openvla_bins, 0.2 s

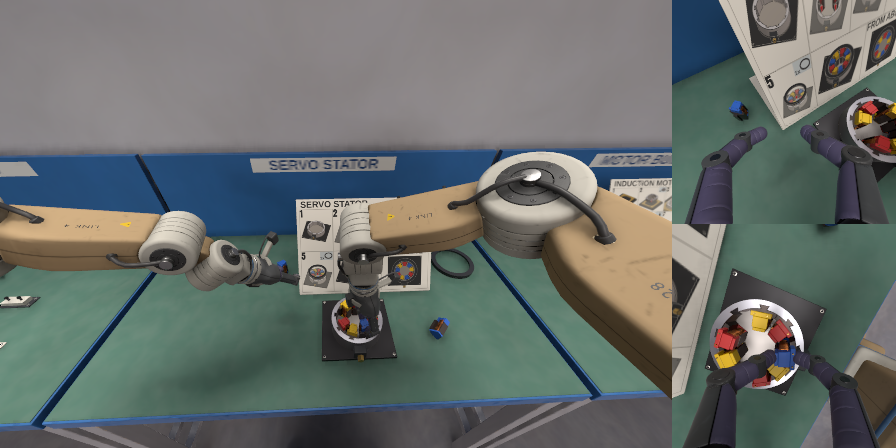R 72 240 549, 10 78 62, 38 55 -75, 17, tips 0 -16 145, 0 17 146. L -130 130 594, 31 26 91, 88 29 -38, 38, tips 0 27 146, 0 -27 147. Base. Head -1 37. Camera 613, 0 -80 -60

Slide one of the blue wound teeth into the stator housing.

128 131 131 128 128 128 4 128 128 128 128 128 128 128 128 128 128 128 128 77 128 128 128 128 128 128 128 128 128 128 128
